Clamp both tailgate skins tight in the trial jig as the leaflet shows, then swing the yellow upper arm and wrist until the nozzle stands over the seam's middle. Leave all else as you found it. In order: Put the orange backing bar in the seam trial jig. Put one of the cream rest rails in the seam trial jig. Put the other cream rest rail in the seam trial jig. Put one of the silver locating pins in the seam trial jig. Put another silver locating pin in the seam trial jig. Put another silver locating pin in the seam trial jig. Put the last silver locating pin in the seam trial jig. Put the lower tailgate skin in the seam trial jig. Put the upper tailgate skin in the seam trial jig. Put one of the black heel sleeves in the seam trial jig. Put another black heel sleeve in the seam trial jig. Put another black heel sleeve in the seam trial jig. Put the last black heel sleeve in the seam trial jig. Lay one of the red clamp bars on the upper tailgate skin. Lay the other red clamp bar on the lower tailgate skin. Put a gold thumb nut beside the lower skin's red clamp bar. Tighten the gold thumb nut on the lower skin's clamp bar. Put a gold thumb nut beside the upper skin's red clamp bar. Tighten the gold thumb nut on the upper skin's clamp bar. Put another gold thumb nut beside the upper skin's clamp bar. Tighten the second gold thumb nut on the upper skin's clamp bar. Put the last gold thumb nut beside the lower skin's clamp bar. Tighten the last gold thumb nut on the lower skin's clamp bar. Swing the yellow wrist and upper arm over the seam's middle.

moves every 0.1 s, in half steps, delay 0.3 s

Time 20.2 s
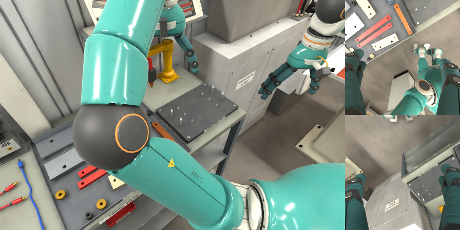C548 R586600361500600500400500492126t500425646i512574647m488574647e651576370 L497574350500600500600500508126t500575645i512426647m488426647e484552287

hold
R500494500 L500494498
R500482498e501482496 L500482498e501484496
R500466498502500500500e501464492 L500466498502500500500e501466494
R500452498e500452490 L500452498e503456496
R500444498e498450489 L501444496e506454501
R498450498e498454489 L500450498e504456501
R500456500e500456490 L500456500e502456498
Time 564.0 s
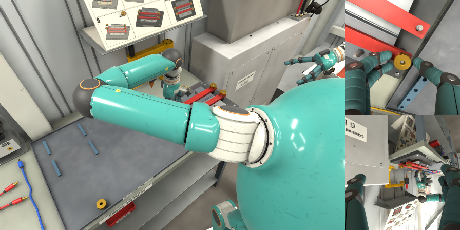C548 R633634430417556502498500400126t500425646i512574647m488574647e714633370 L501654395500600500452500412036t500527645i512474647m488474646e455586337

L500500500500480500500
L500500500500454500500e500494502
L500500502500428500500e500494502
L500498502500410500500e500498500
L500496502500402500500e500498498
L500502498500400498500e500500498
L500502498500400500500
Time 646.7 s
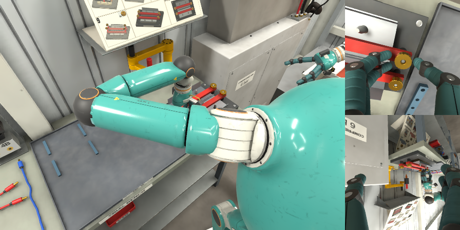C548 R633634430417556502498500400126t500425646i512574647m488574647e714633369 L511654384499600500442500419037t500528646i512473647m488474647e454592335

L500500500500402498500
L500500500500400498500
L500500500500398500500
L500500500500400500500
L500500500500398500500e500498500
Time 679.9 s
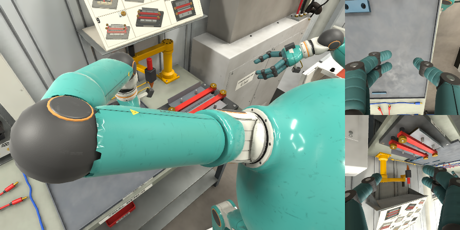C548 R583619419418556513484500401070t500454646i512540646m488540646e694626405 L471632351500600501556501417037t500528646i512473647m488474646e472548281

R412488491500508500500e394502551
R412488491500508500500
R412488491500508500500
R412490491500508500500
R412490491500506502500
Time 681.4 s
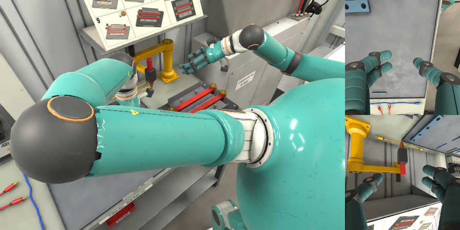C548 R513610414423557529465500406070t500456646i512543647m488543647e617616421 L471632351500600501556501417037t500528646i512473647m488474646e472548281

R443504525
R450504520502502502500
R459504515502504502500
R472502511
R483500507
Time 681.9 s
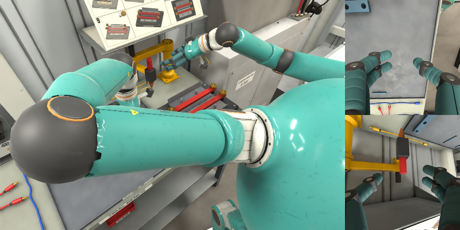C548 R497611420423556531462500407070t500456646i512543647m488543647e607612417 L471632351500600501556501417037t500528646i512473647m488474646e472548281

R491500503500500500500
hold
hold
hold
R498500502
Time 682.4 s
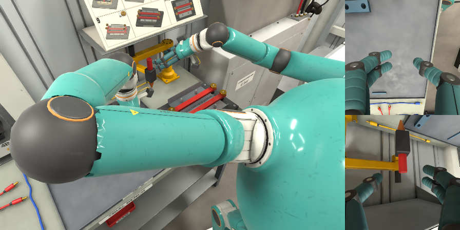C548 R492611421424556532461500408070t500456646i512543647m488543647e603611416 L471632351500600501556501417037t500528646i512473647m488474646e472548281

R493502503
R487508504
R483514507
R476518510
R470520509
R470520509
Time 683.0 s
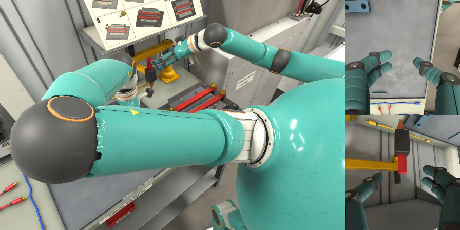C548 R489613423424556532461500408070t500456646i512543647m488543647e602611415 L471632351500600501556501417037t500528646i512473647m488474646e472548281

R474518508
R479514506
R482512509
R486510508
R491508505
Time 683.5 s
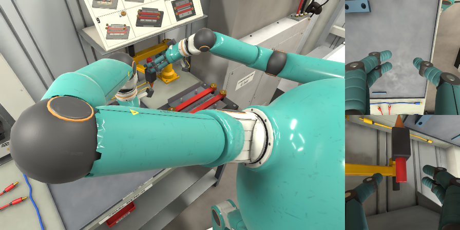C548 R482618425424556532461500408070t500456646i512543647m488543647e597610411 L471632351500600501556501417037t500528646i512473647m488474646e472548281

R493504503500502500500
hold
hold
R500502500
hold
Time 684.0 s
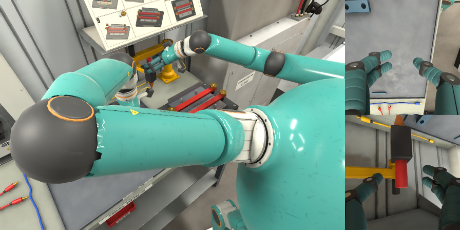C548 R480620426424556533460500408070t500456646i512543647m488543647e595610410 L471632351500600501556501417037t500528646i512473647m488474646e472548281

hold
R499502504t500504500i500496500m500496500
R501504506i500495500m500495500
Rt500505500
Rt500505500i500495500m500495500
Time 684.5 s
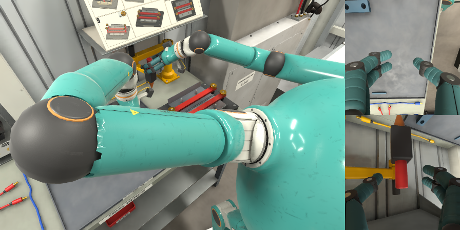C548 R480620426424556533460500408069t500456646i512543647m488543647e595610410 L471632351500600501556501417037t500528646i512473647m488474646e472548281

Rt500505500i500495500m500495500
Rt500505500i500495500m500495500
Rt500505500i500495500m500495500
Rt500505500i500495500m500495500
Rt500506500i500495500m500495500
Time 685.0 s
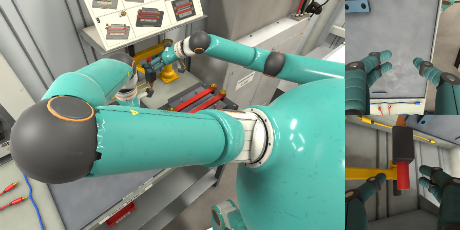C548 R480620427424556533460500408053t500464646i512535647m488535647e596610410 L471632351500600501556501417037t500528646i512473647m488474646e472548281

Rt500506500i500495500m500495500
Rt500506500i500494500m500494500
Rt500506500i500494500m500494500
Rt500506500i500494500m500494500
Rt500506500i500494500m500494500
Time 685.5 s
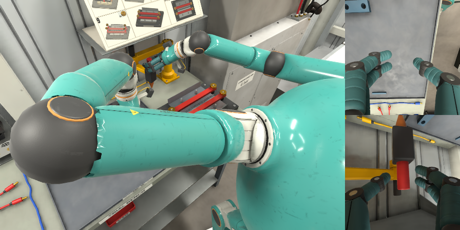C548 R480620427424556533460500408040t500472646i512528647m488528647e596610410 L471632351500600501556501417037t500528646i512473647m488474646e472548281

Rt500506500i500494500m500494500
Rt500506500i500494500m500494500
Rt500506500i500494500m500494500
Rt500506500i500494500m500494500
Rt500501500i500499500m500494500
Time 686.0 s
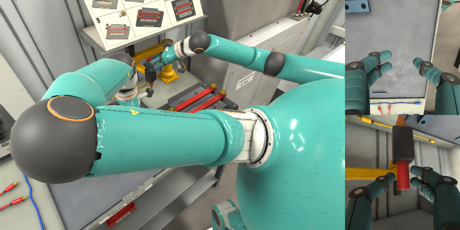C548 R480620427424556533460500408022t500481646i512520647m488520647e596610410 L471632351500600501556501417037t500528646i512473647m488474646e472548281

R500500498t500507497i500495498m500496498
R503500496t500520491i500485494m500486494
R505500493t500531482i500476489m500478489
R508500487t500534479i500474487m500475487
R509500485500502500500i500474488m500475488
R507500485t500533480 L500500498
